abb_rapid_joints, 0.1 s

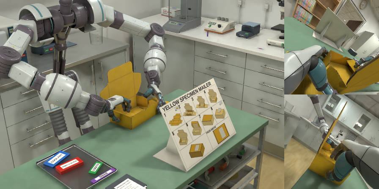R joints 102 51 -117 96 -13 42 74, 610 -104 942, -4 45 -89, -7 89 46, 54, tips 22 23 153, 30 97 155, 6 98 154. L joints 51 62 -73 113 132 6 1, 593 100 912, 6 -92 -38, -100 -6 0, 119, tips 21 26 143, 30 -146 142, 6 -146 143. Torso joints 529. Base. Camera 1962 -1328 1905, -63 65 -42, 72 69 -2
T_ROB_R: MoveAbsJ [102.3,50.8,-117.1,95.9,-13.0,42.2,74.3], vmax, fine, tool0;
T_ROB_R: g_MoveTo 54.2;
T_ROB_R: Set_thumb [21.8,23.1,153.3];
T_ROB_R: Set_index [29.8,97.0,154.7];
T_ROB_R: Set_middle [5.8,98.4,154.4];
T_ROB_L: MoveAbsJ [51.2,61.8,-72.8,112.8,131.8,5.9,0.5], vmax, fine, tool0;
T_ROB_L: g_MoveTo 119.0;
T_ROB_L: Set_thumb [20.9,25.7,142.9];
T_ROB_L: Set_index [30.1,-145.8,141.9];
T_ROB_L: Set_middle [6.4,-146.0,143.2];
Set_torso [528.5];
Set_base [0.0,0.0,0.0];

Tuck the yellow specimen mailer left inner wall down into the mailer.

T_ROB_R: MoveAbsJ [105.8,49.6,-120.5,97.2,-16.5,39.9,77.8], vmax, fine, tool0;
T_ROB_R: g_MoveTo 47.4;
T_ROB_R: Set_thumb [21.7,25.4,153.3];
T_ROB_R: Set_index [29.8,92.0,154.7];
T_ROB_R: Set_middle [5.8,94.4,154.4];
T_ROB_L: MoveAbsJ [51.5,61.9,-73.1,112.9,131.9,6.1,0.5], vmax, fine, tool0;
T_ROB_L: Set_thumb [21.9,28.8,141.9];
T_ROB_L: Set_index [30.4,-145.0,142.6];
T_ROB_L: Set_middle [6.4,-146.5,143.3];
Set_base [0.1,0.1,0.0];
